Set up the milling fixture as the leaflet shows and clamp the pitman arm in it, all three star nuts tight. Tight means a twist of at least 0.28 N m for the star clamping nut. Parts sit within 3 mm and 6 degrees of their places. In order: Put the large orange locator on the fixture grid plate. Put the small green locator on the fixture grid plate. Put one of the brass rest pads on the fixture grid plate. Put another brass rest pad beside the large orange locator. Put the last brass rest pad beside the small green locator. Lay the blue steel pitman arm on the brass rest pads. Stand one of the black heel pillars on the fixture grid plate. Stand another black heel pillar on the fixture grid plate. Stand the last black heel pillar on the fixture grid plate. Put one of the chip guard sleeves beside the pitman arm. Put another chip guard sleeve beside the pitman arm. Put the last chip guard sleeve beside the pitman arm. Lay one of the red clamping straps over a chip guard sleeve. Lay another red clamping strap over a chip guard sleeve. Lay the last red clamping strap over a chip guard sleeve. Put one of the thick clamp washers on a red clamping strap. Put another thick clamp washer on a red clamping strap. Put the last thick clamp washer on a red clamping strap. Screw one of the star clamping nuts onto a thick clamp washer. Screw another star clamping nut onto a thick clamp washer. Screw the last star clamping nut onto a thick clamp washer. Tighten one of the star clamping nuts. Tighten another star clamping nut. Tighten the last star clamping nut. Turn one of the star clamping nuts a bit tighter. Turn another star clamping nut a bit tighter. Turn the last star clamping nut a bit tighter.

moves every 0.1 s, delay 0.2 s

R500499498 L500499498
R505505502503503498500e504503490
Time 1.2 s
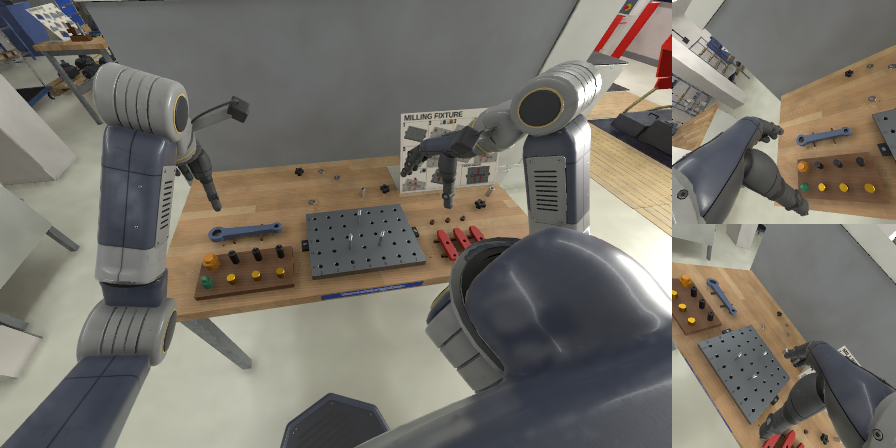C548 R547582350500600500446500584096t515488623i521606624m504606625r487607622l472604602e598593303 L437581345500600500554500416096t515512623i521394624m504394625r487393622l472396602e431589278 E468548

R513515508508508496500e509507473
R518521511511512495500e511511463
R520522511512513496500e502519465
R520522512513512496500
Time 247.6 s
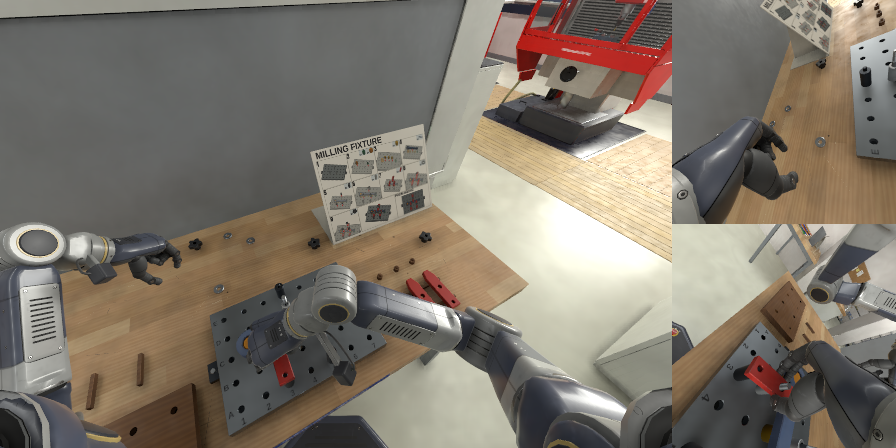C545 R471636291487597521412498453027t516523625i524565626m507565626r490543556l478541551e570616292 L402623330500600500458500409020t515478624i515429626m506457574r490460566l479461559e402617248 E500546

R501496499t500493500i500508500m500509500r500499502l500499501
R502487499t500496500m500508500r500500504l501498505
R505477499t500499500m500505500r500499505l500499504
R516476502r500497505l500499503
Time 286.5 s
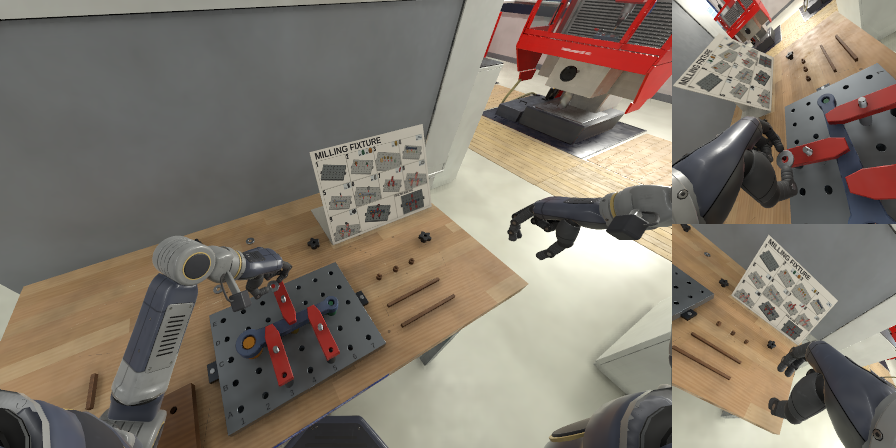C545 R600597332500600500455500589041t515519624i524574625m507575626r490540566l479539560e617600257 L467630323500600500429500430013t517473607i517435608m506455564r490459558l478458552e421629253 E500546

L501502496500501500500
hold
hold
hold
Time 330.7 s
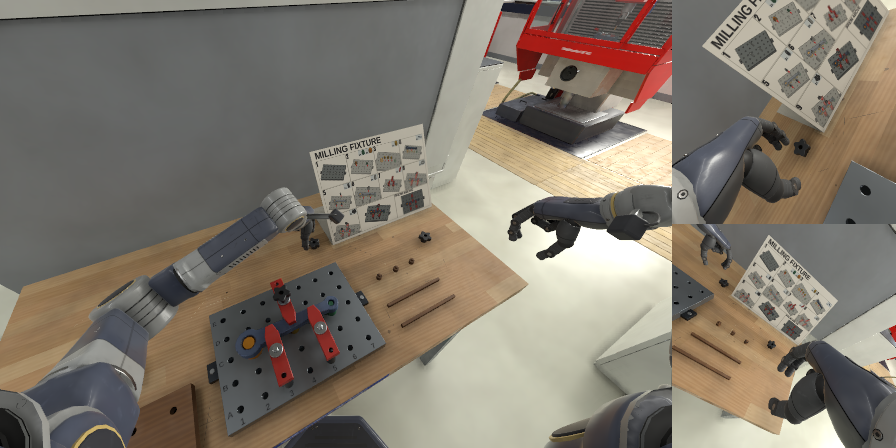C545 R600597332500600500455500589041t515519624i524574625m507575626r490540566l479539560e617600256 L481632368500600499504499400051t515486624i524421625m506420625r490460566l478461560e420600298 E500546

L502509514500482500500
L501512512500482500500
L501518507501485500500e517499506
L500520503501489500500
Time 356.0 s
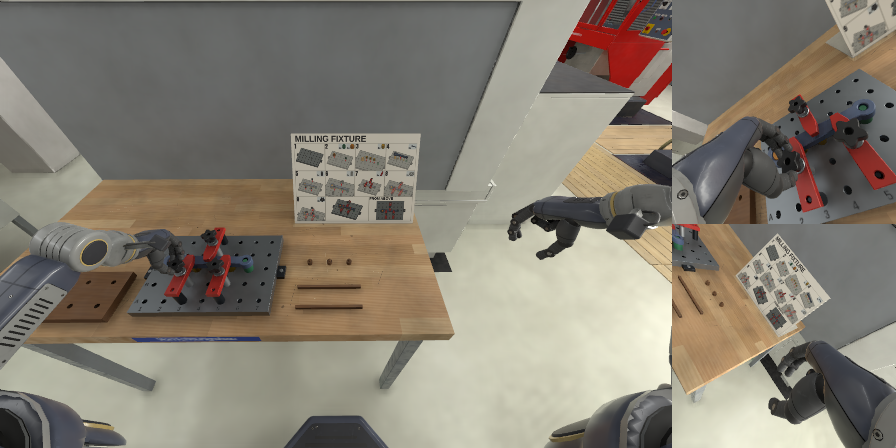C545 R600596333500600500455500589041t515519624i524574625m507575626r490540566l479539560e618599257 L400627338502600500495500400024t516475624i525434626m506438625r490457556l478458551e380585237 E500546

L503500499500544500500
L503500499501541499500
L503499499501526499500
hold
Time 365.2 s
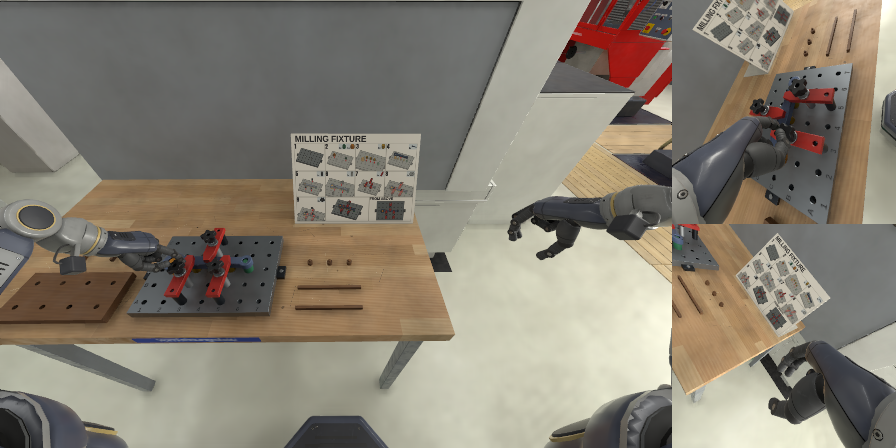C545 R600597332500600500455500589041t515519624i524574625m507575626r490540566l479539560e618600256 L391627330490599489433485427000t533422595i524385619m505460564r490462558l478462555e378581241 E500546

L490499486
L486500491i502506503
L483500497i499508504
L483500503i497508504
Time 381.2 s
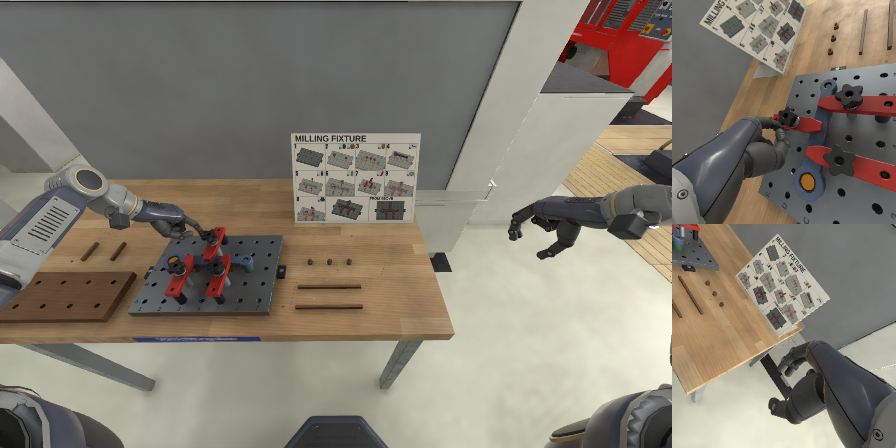C545 R600596332500600500455500589041t515519624i524574625m507575626r490540566l479539560e618599257 L395627357490599489432485428000t533422595i525392622m505460564r490462558l478462555e382576270 E500546

L519499498i503494498e500499501
L518500491i504496498e498501494
L513500485e496501489
L506500481i504501500
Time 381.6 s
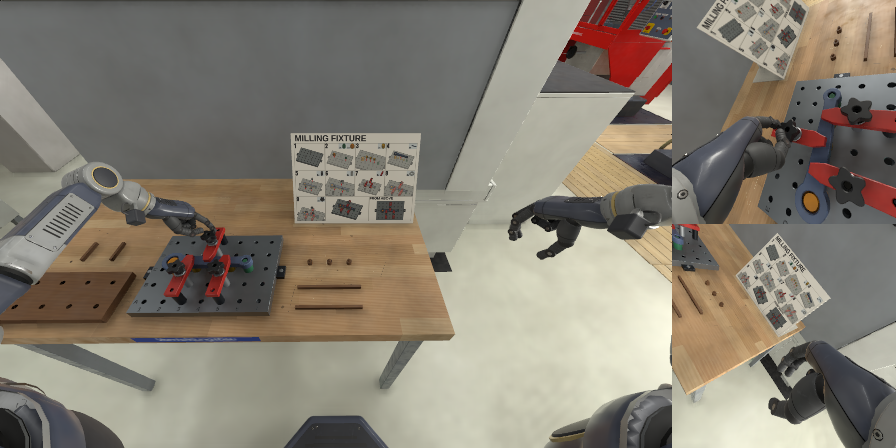C545 R600596332500600500455500589041t515519624i524574625m507575626r490540566l479539560e618599256 L402627358490599489433485428000t533422595i526385619m505460564r490462558l478462555e382576269 E500546

L499500481i504502500
L492500484i503506502
L487499489i502507503
L484499494i499508504
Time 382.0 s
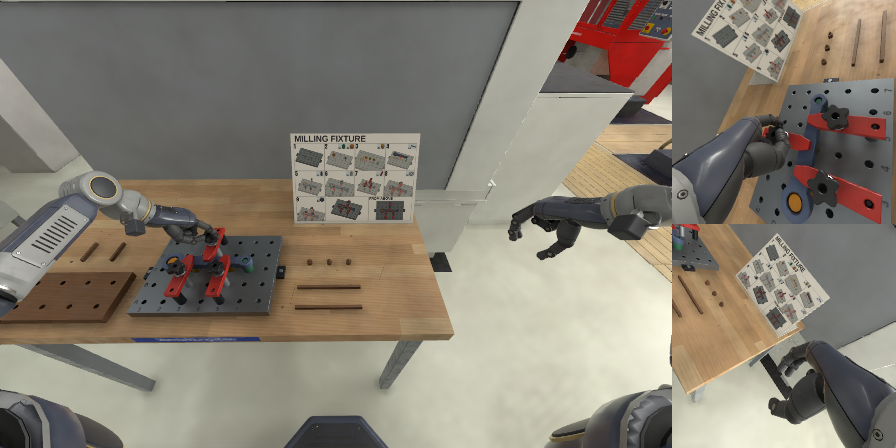C545 R600597332500600500455500589041t515519624i524574625m507575626r490540566l479539560e617599256 L402627351490599489432485428000t533422595i532383617m505460564r490462558l478462555e380577263 E500546

L482499500i498507504
L483500506i498504502
L487500512i496504502
L492501517
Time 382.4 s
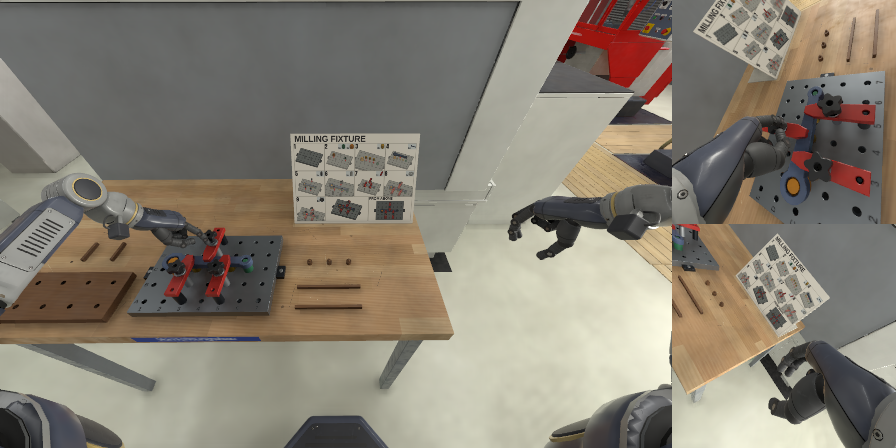C545 R600596333500600500455500589041t515519624i524574625m507575626r490540566l479539560e617599257 L396627351490599489431485429000t533422595i535391621m505460564r490462558l478462555e380577263 E500546

L499501518i494499500
L507500517i495497500e505495515
L513499512i496496499
L518498505i497494499
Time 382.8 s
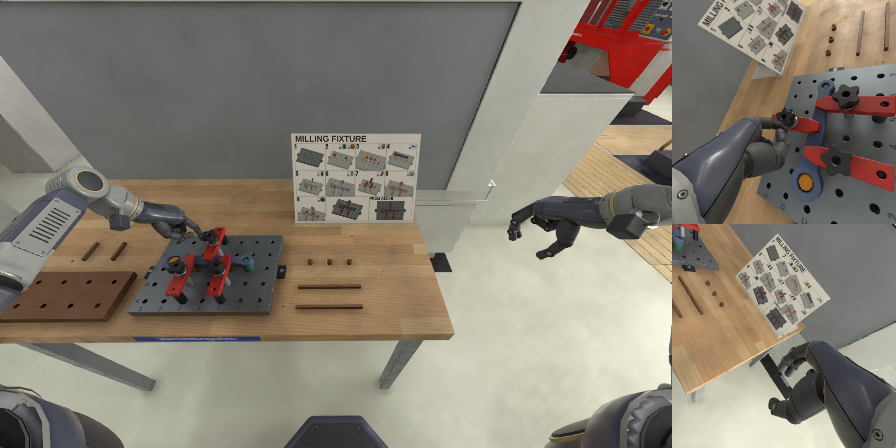C545 R600596333500600500455500589041t515519624i524574625m507575626r490540566l479539560e618599257 L395627357490599489432485428000t533422595i529399624m505460564r490462558l478462555e382576269 E500546

L519498498i499493498
L518498491i500492497
L514499486i504494498
L508499482i506496498
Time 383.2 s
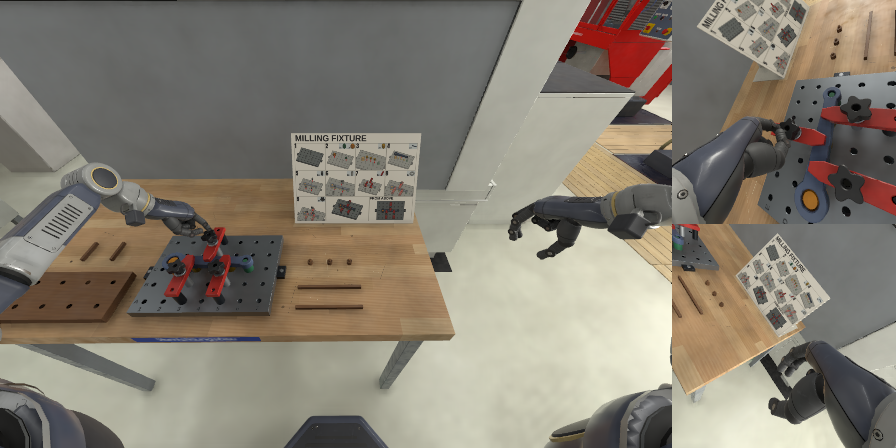C545 R600596332500600500455500589041t515519624i524574625m507575626r490540566l479539560e618599256 L401627357490599489433485427000t533422595i521391622m505460564r490462558l478462555e382576269 E500546

L501499482i507498499
L493500483
L486501488i504502501e497499491
L482501493i503503501e498498495
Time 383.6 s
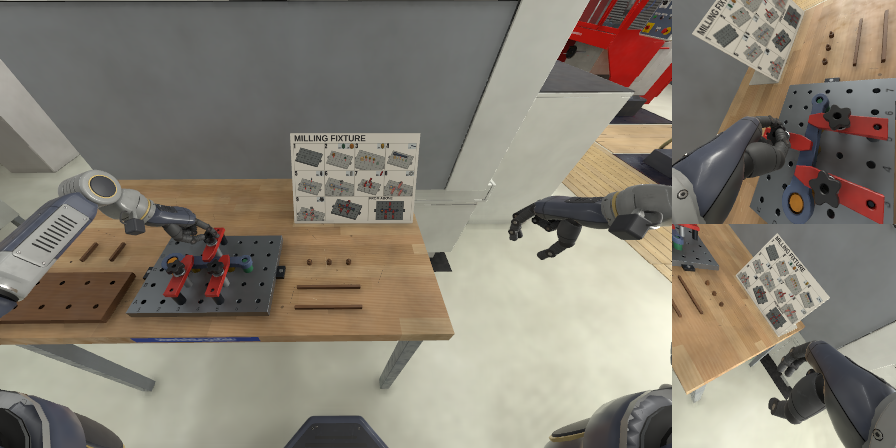C545 R600596332500600500455500589041t515519624i524574625m507575626r490540566l479539560e617599257 L402627351490599489432485428000t533422595i528381618m505460564r490462558l478462555e380577263 E500546

L480501499i501505502e500498501
L482501506i498509504
L485501513i494510504
L488501517i490508504
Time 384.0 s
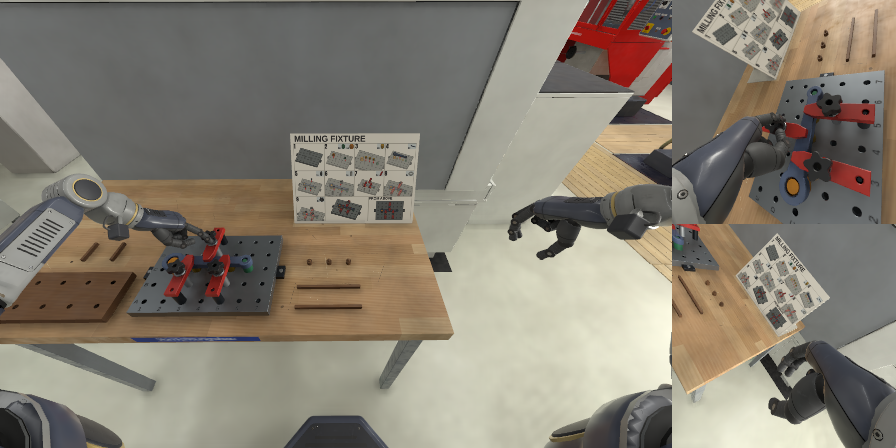C545 R600597333499600500455500589041t515519624i524574625m507575626r490540566l479539560e617600257 L396627351490599489431485430000t533422595i540383617m505460564r490462558l478462555e379577264 E500546

L491501516i486507504
L496501511i488503502
Li493501501
Li494500500
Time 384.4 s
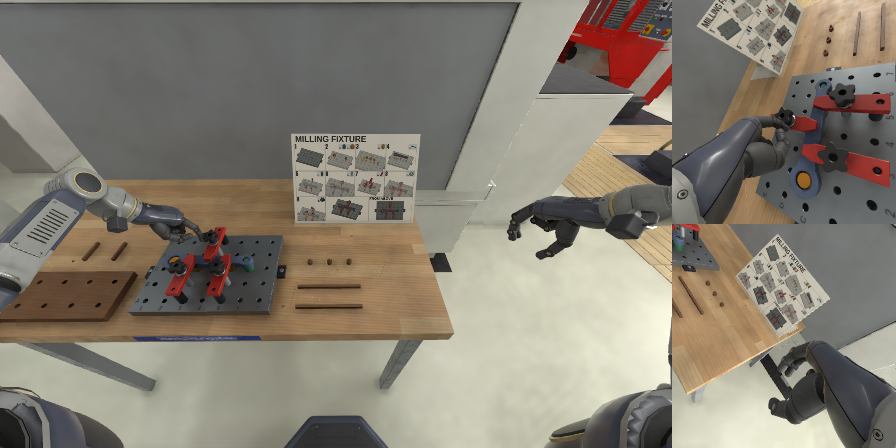C545 R600597333500600500455500589041t515519624i524574625m507575626r490540566l479539560e618599257 L394628356491599489431486429000t533422595i529397623m505460564r490462558l478462555e382576268 E500546

Li496498499
Li500494499
Li504494499
Li504497499
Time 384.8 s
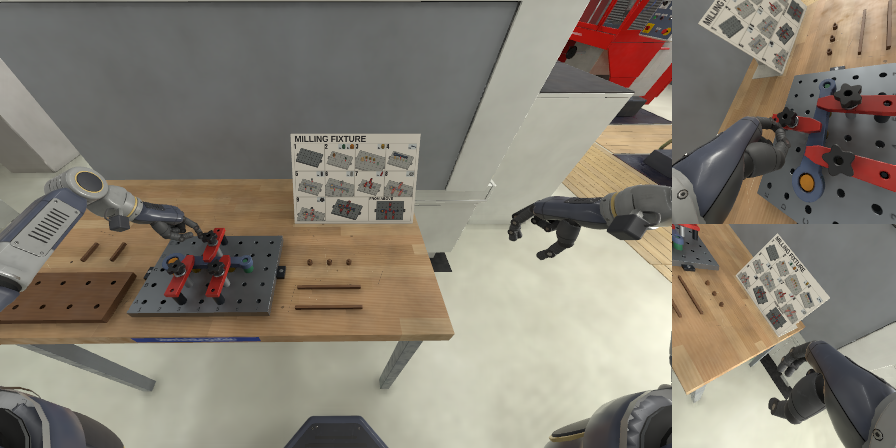C545 R600597332500600500455500589041t515519624i524574625m507575626r490540566l479539560e618600257 L394627356490599489432485428000t533422595i524396623m505460564r490462558l478462555e381576268 E500546

L501499499i503495498
Li504494498
Li504495498
L502499499i504494498
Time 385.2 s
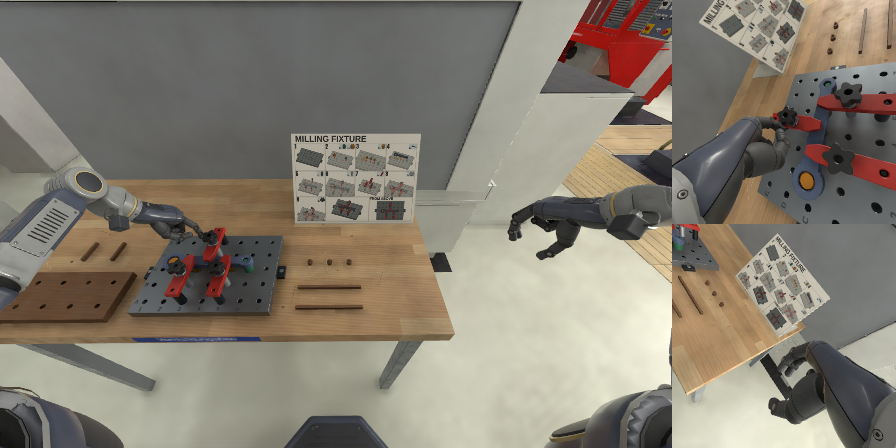C545 R600597332500600500455500589041t515519624i524574625m507575626r490540566l479539560e618600256 L393628355490599489432485428000t533422595i527394622m505460564r490462558l478462555e381576267 E500546

L503499500i504493497
L508499504
L514498509i504492497
L519498508
L522498503i506492497
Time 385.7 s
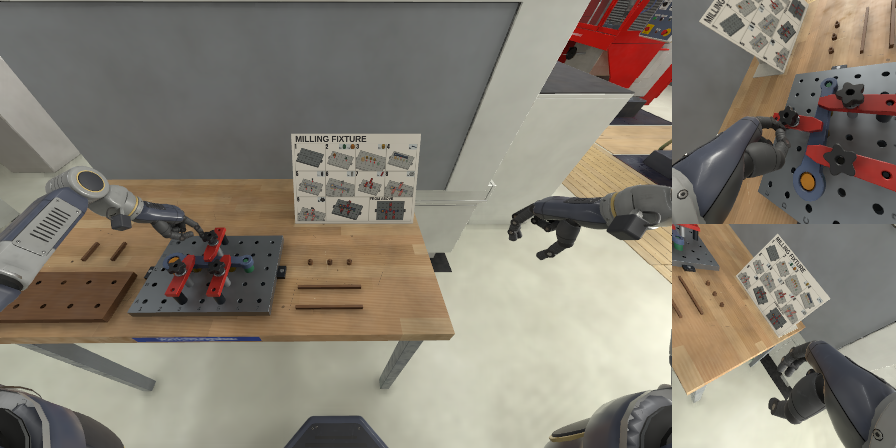C545 R600596332500600500455500589041t515519624i524574625m507575626r490540566l479539560e618600257 L395628357490599489433485427000t533422595i527393622m505460564r490462558l478462555e383576270 E500546

L520498494i505494497
L515498487i504496498e496499491
L508499483
L502500482i503500500
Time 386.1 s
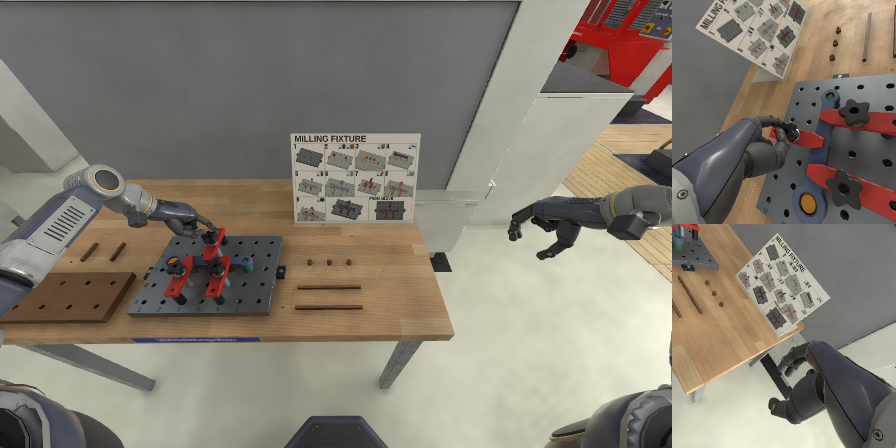C545 R600597332500600500455500589041t515519624i524574625m507575626r490540566l479539560e617599256 L402627356490599489433485428000t533422595i530383618m505460564r490462558l478462555e381576268 E500546

L495500483i502502501
L490500486i500504502
L486500491i499506503
L483501496i498507503
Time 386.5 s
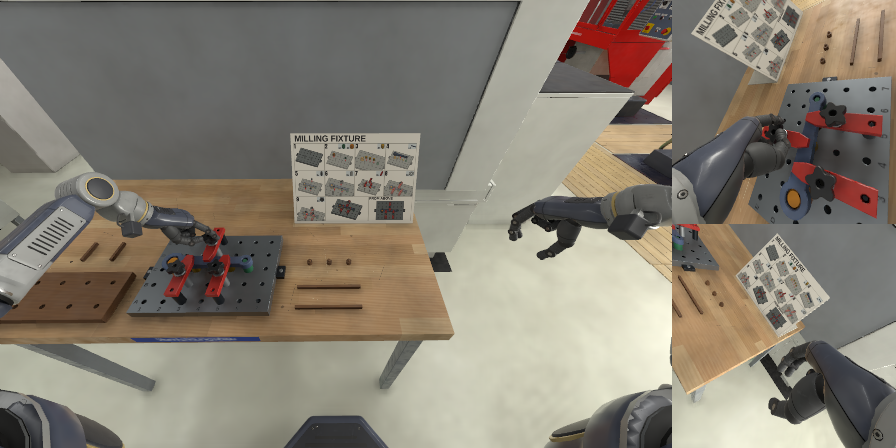C545 R600596332500600500455500589041t515519624i524574625m507575626r490540566l479539560e618599257 L401627350490599489432485428000t533422595i534380617m505460564r490462558l478462555e380577262 E500546

L482501504i497508504
L484501511i495509504
L489501516i494507503
L495501519i492505502
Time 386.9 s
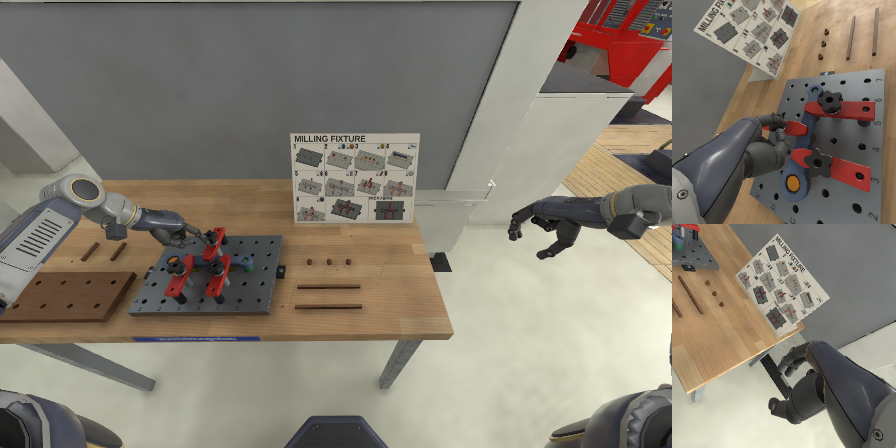C545 R600596333500600500455500589041t515519624i524574625m507575626r490540566l479539560e617599257 L395627351490599489431486429000t533422595i536391621m505460564r490462558l478462555e380577264 E500546

L504500518e505494515
L512499514i495499500
L517499507i496495499
L519499501i498493498
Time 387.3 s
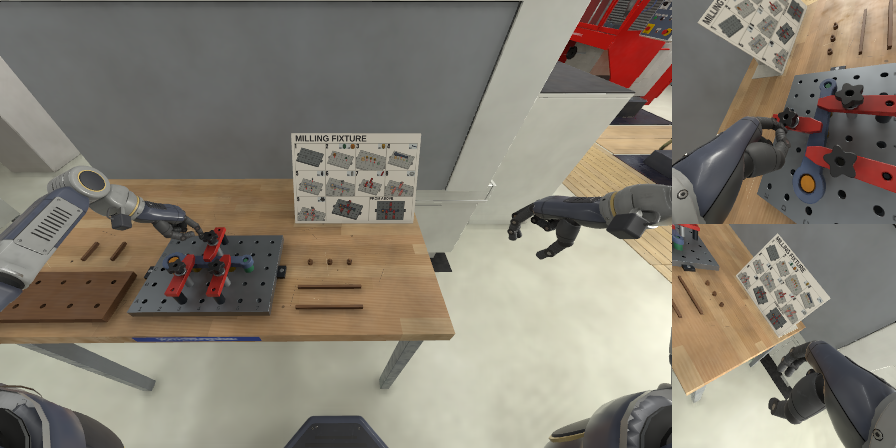C545 R600596332500600500455500589041t515519624i524574625m507575626r490540566l479539560e618599257 L396628358490599489432485428000t533422595i527400624m505460564r490462558l478462555e382575270 E500546

L519500494i500492498
L517501489i502493498
L512500483i506494498
L506499479i507498499
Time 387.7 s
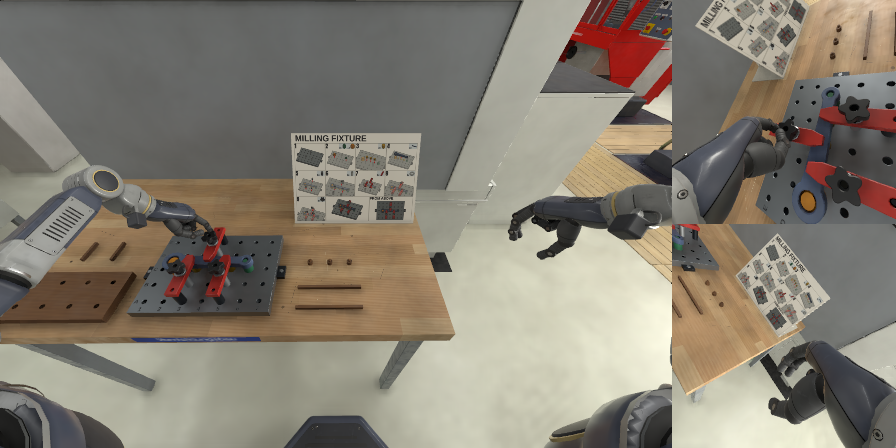C545 R600596332500600500455500589041t515519624i524574625m507575626r490540566l479539560e618599256 L402628357490599489433485427000t533422595i520389621m505460564r490462558l478462555e382577268 E500546

L496499480i507502501
L488499484i505503501
L483500491i504508503e497496492
L481500495i503510505e498495497
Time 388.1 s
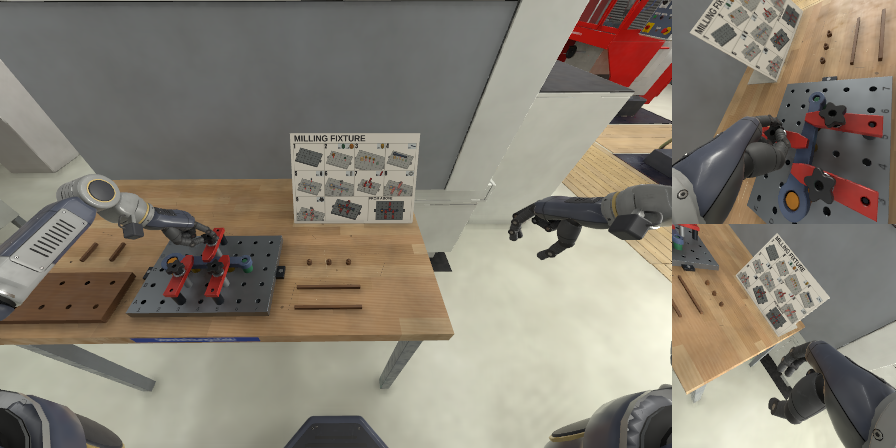C545 R600596332499600500455500589041t515519624i524574625m507575626r490540566l479539560e617599256 L401628350490599489432486428000t533422595i529380617m505460564r490462558l478462555e379578262 E500546

L482499496i500514507
L483497495i497517508
L485493495i495516508
L488488497i492512505
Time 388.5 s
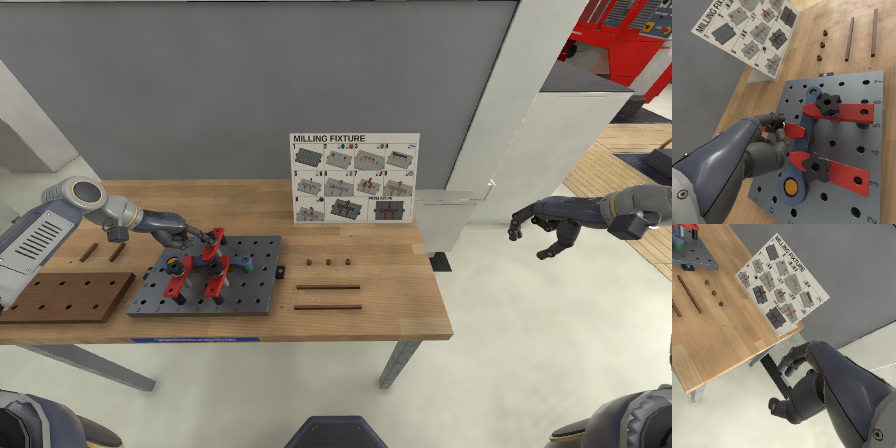C545 R600597332499600500455500589041t515519624i524574625m507575626r490540566l479539560e617599256 L396627348490599489431485429000t533422595i538384618m505460564r490462558l478462555e378577261 E500546

L497482498i495500500
L501479499i497496499
L503485499i499495498
hold
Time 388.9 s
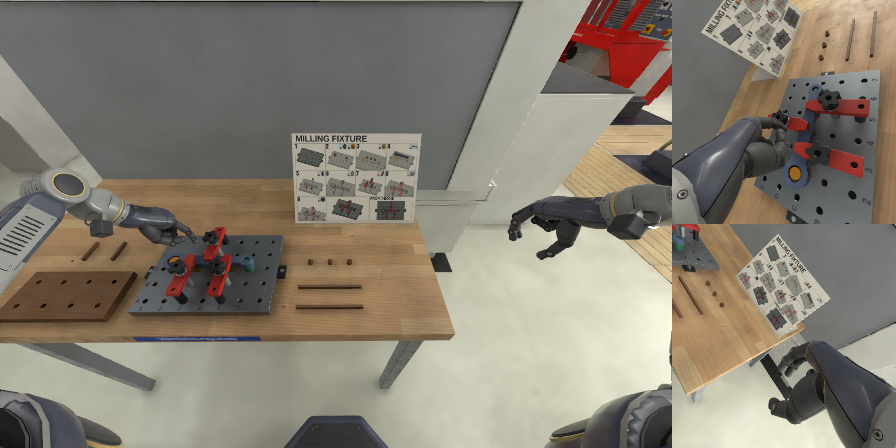C545 R600596332500600500455500589041t515519624i524574625m507575626r490540566l479539560e618599257 L394621348490599489432485428000t533422595i529393622m505460564r490462558l478462555e379574260 E500546

hold
hold
hold
L500499499
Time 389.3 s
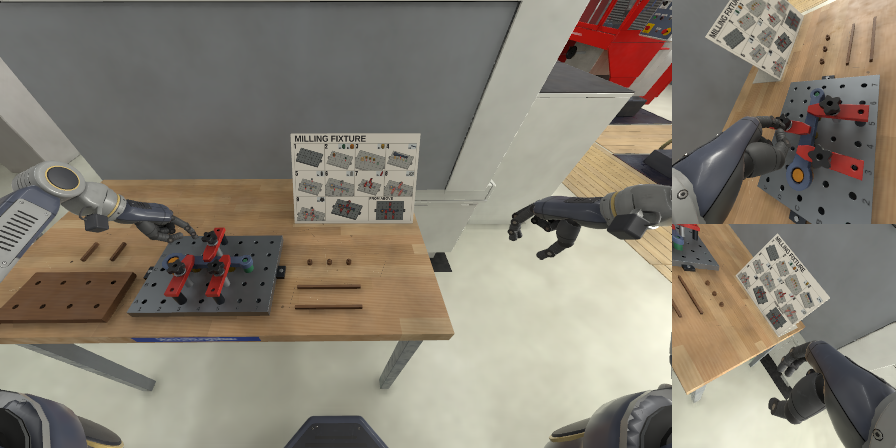C545 R600596332500600500455500589041t515519624i524574625m507575626r490540566l479539560e618599257 L394619348490599489432485428000t533422595i529390621m505460564r490462558l478462555e378573260 E500546

hold
L501499500
hold
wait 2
Lt500502502
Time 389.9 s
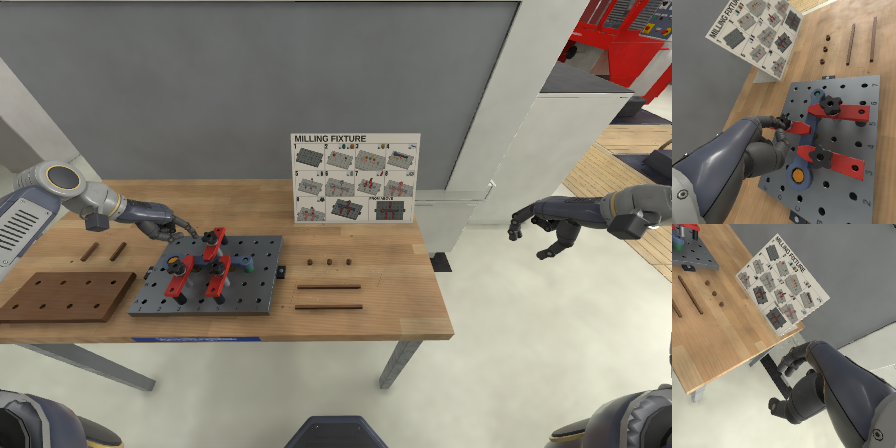C545 R600596332500600500455500589041t515519624i524574625m507575626r490540566l479539560e618599257 L395619348490599489432485428000t533422595i529390621m505460564r490462558l478462555e378573260 E500546

Lt499516516i498501501m500501512r500500501
Lt494542529i496502502m500490540r500500502l501500501
Lt489568528i495504503m500459557r500499505l501500502
Lt487567514m501436545l501499504
Lt488550500m501444520
Lt492527496r500500502l500499503
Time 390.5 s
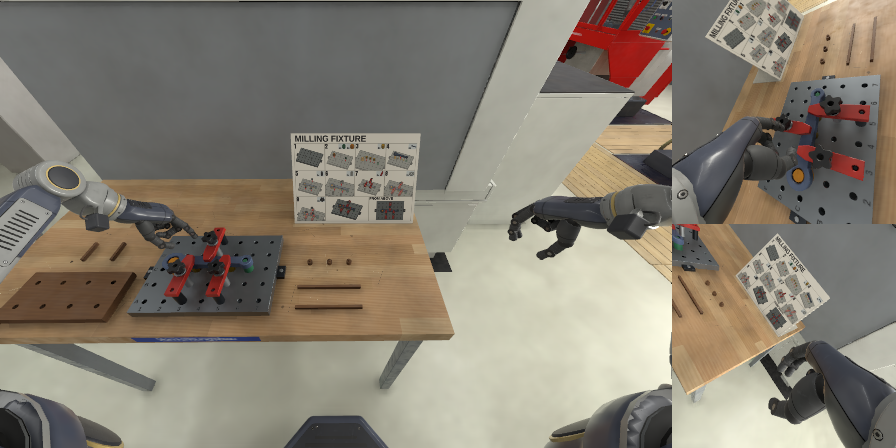C545 R600596332500600500455500589041t515519624i524574625m507575626r490540566l479539560e618599257 L395619348490599489432485428043t525473626i525392623m506438616r490462562l479462556e378573260 E500546

Lt496513497m500490499r500500502
Lr500499501
Lr500499501
Lr500499501
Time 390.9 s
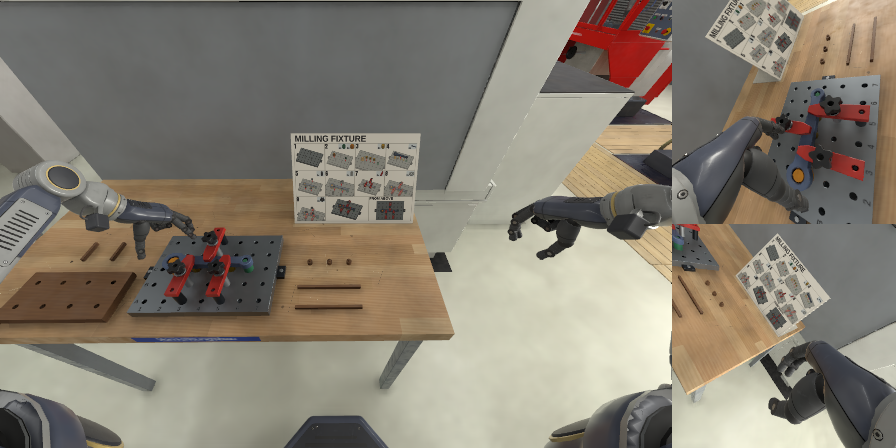C545 R600596332500600500455500589041t515519624i524574625m507575626r490540566l479539560e618599257 L395619348490599489432485428096t515512623i524394624m506395625r490461565l478461560e378573260 E500546

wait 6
L500499498501499500500t500498501i500502501m500502501
L502495495502493499500t500486501i500512501m500510500
L503492492502487499500t500483501i500514501m500513500e496498485
L503496491503483499500i500512500m500512500e495497480
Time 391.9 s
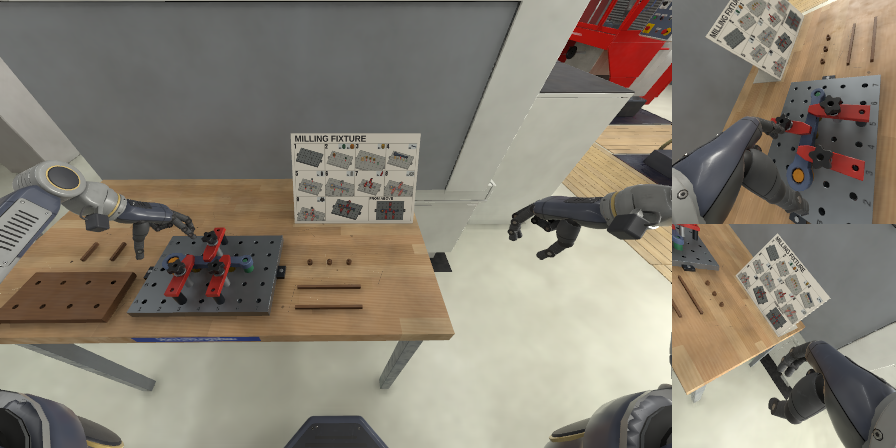C545 R600596332500600500455500589041t515519624i524574625m507575626r490540566l479539560e618599257 L395619347491599490434486427096t515511623i524395625m506395625r490460566l479461560e378574258 E500546

L504502491503482499500t500488500i500510500m500512500e496501478
L504504491503481499500t500493500i500511500m500512500
L505504491503481499500t500493500i500509500m500510500
L505504491503481498500t500495500i500504500m500505500
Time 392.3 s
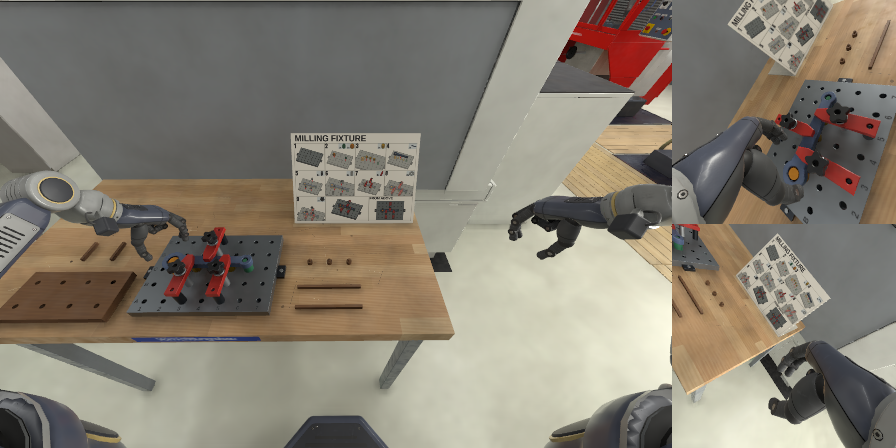C545 R600596332500600500455500589041t515519624i524574625m507575626r490540566l479539560e618599257 L396618344494599492454490412065t515492624i524413626m506412625r490460566l479461560e376573249 E500546

L505504490503481498500t500498500m500501500
L505503490503482499500t500492500i500503500m500503500r500499499l500500499
L504504490503482499500t500498500i500502500m500502500r500500501l501500500
L502508492503484499500t500492499i500505499m500505499r500500499l500500498e501504488
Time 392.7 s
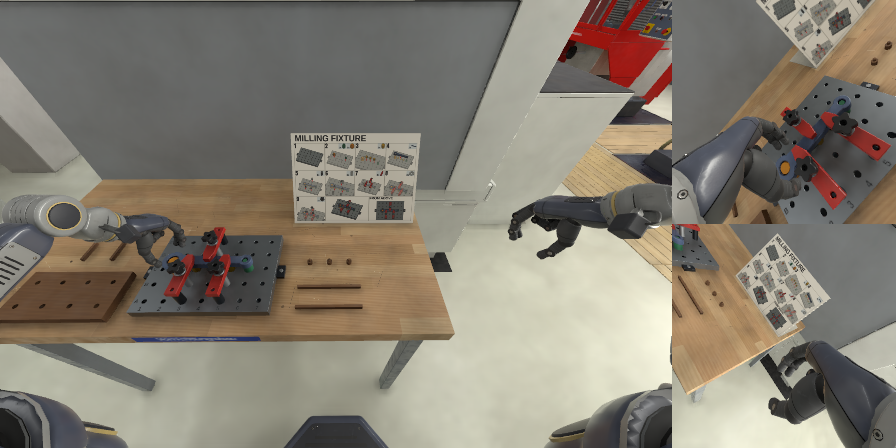C545 R600596332500600500455500589041t515519624i524574625m507575626r490540566l479539560e618599257 L399620341498600495481495402053t515487624i524419626m506419625r490460566l479461560e376575241 E500546

L501513494502487499500t500503500i500499500m500499500r500500501l500500501e502507492
L501516496501492499500e502508496
L501515498l500500501
L501508499
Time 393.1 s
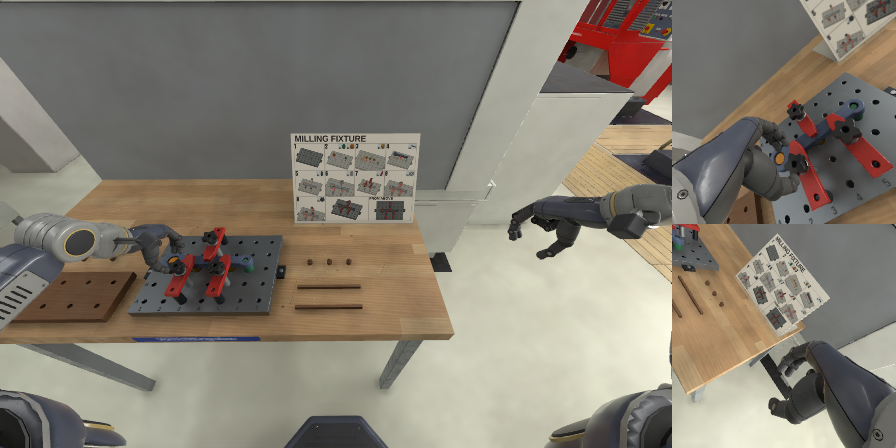C545 R600596333500600500455500589041t515519624i524574625m507575626r490540566l479539560e618600257 L400625338500600499503499400046t515483624i524422625m506422625r490460565l478461559e377578237 E500546

hold
L500500499
hold
hold
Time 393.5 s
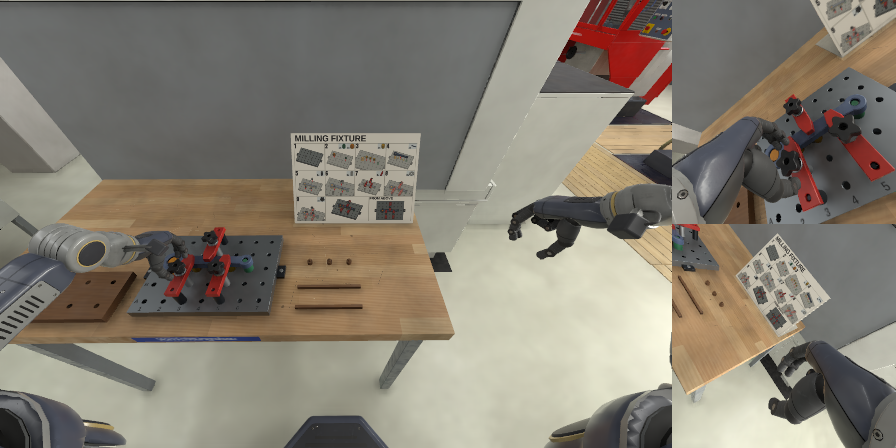C545 R600596333500600500455500589041t515519624i524574625m507575626r490540566l479539560e618599257 L400628338501600499504499400051t515486624i524420626m506420625r490460566l478461560e377579237 E500546

hold
Lt500494500i500505500m500505500
hold
Li500505500m500505500
Lt500496500i500506500m500505500
Lt500496500i500506500m500505500
Li500506500m500505500
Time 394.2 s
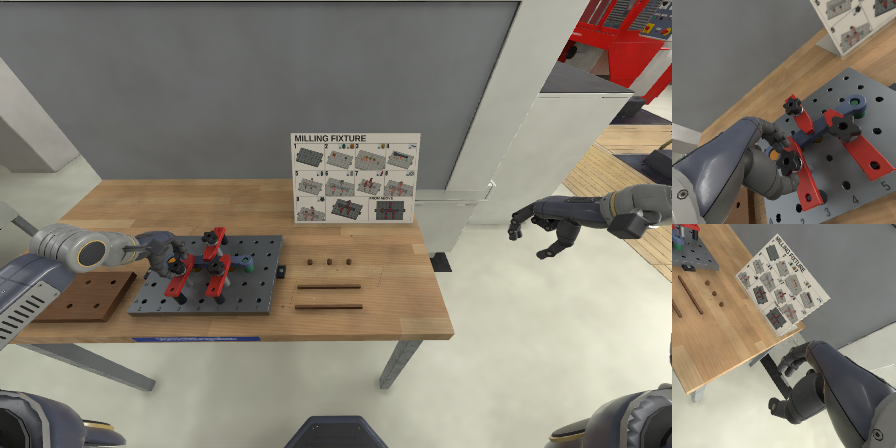C545 R600596333500600500455500589041t515519624i524574625m507575626r490540566l479539560e618599257 L400628338501600499504499400040t515480624i524426626m506425625r490460566l478461560e377579237 E500546

Lt500496500i500506500m500505500
Lt499496500i500506500m500505500
Lt499496500i500502500m500505500
Lt500497499i500503499m500501499
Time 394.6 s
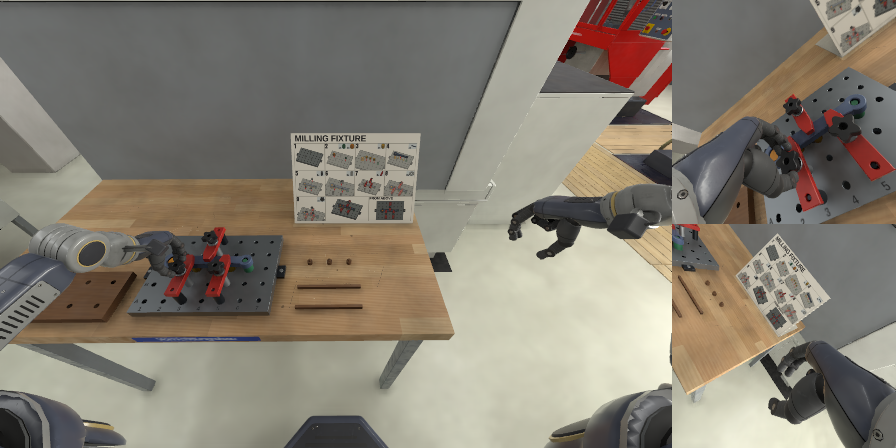C545 R600596333500600500455500589041t515519624i524574625m507575626r490540566l479539560e618599257 L400628338501600499504499400029t515476624i524432626m506432625r490460566l478461560e377579237 E500546

Lt501491498i499506498m500503498r500500498l501500498
Lt501485496i499509497m500506497r500500497
Ll501500497
Lm500507498r500500497
Lt502486497i498508498r500500497l501500497
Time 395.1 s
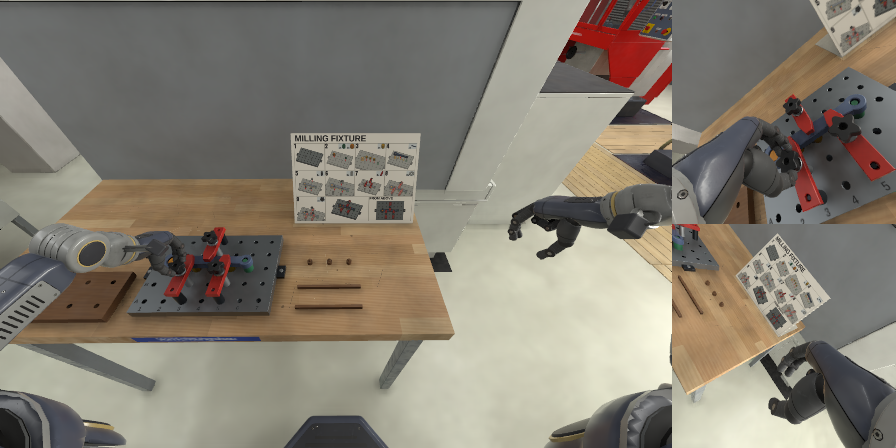C545 R600596332500600500455500589041t515519624i524574625m507575626r490540566l479539560e618599257 L400628338501600499504499400025t515474624i524435625m506433625r490460564l479461558e377579237 E500546

hold
Lt502485496m500508497r500500497l500500498
L499499499501509500500t502484496i499509498l500500498
L499500498500525500500r499500497l500500498
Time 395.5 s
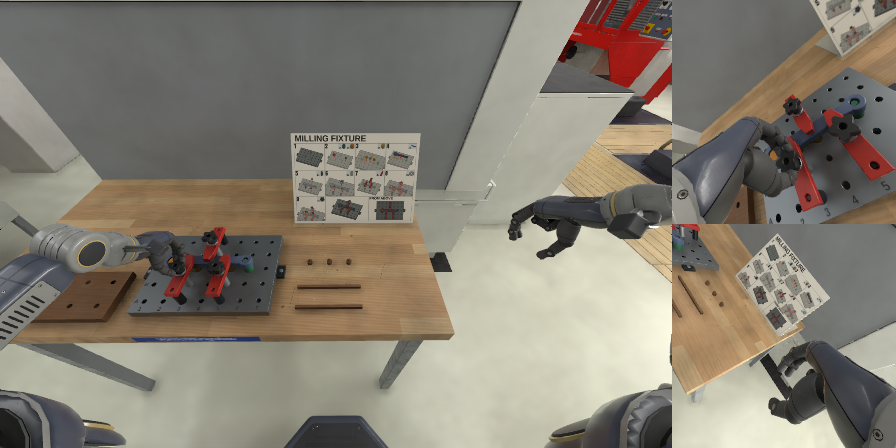C545 R600596332500600500455500589041t515519624i524574625m507575626r490540566l479539560e618599257 L400628338501600499504499400025t515474624i524435625m506433625r491460560l479461555e377579237 E500546

L499500498500535500500r499499498l500499498
L500501499500539500500
L500501499500540500500
L500501499500539500500t498485496r500499499l500499499
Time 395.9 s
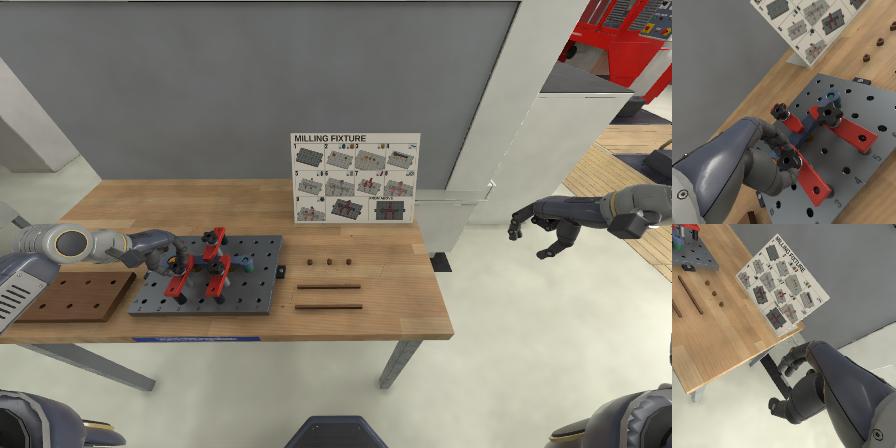C545 R600596333500600500455500589041t515519624i524574625m507575626r490540566l479539560e618599257 L400628338500600499459499409024t518473624i525436625m506434625r490459558l479460552e377580239 E500546

L501501498500539500500e502500529
L500501498500540500500
L500501498500540500500t496485496r500499499l500499499
L500501498500540500500e506491539
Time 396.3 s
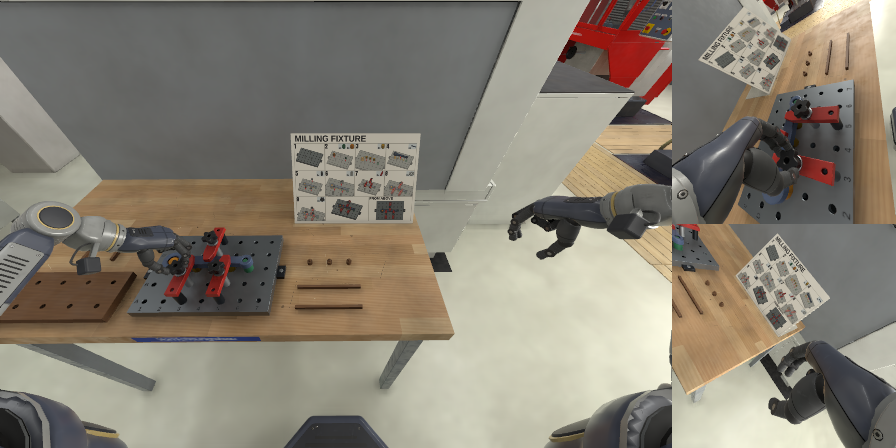C545 R600597332500600500455500589041t515519624i524574625m507575626r490540566l479539560e618599257 L400628338499600499415499447024t519473624i524435626m505434625r490459557l478459551e378581251 E500546

L500501497500531500500t493485496m501507498r500499499
L500501497500516500500
Lt490485495r500499500
hold
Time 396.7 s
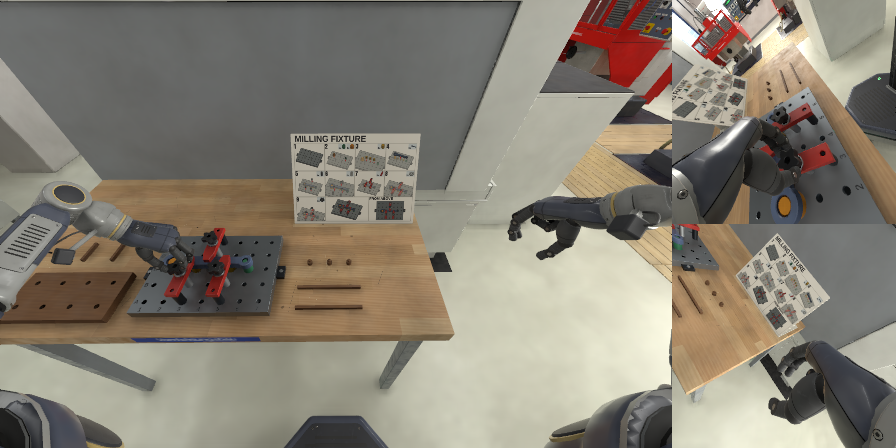C545 R600597332500600500455500589041t515519624i524574625m507575626r490540566l479539560e617599256 L400628338500600500401500486023t522473624i524435626m505434625r490458556l478458551e380579262 E500546

L500501497t489485495
L500501497499506501500
L500501497499516501500t487485495
L500501497500522501500
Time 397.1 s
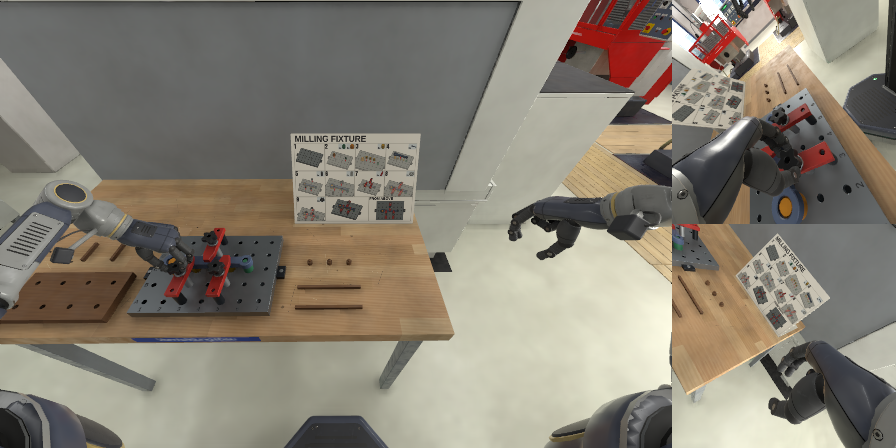C545 R600597332500600500455500589041t515519624i524574625m507575626r490540566l479539560e618600256 L400628338500600500401500489023t521473624i524435626m505434625r490457556l478458551e380579263 E500546

L500501497500524501500e507491523
L499501497499520500500
L499501497499511500500
hold
